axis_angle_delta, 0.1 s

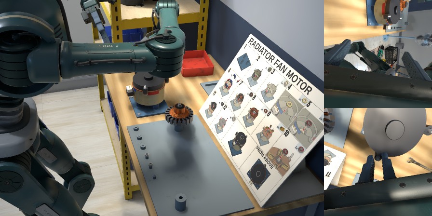R 456 31 122, 0 -1 -100, -63 77 -1, 17. L 289 247 178, 19 -79 -59, -24 -62 75, 110. Base. Camera 139 -965 711, 24 78 -57, 96 -29 1

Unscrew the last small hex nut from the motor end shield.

right position: 0.0 0.0 0.0; rotation: 0.21 -0.17 0.96 0.1; gripper: 0.9
base: 0.0 0.0 0.0
